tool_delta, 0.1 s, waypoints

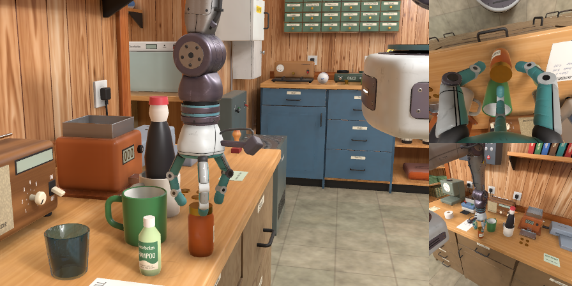R -21 248 761, 0 100 0, -80 0 -60, 53, tips 0 -33 123, 29 17 123, -28 16 123. Camera 1194, 0 20 98, 100 0 0

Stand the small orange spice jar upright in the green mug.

R499501502500500499492t500505499i494496499m506496499
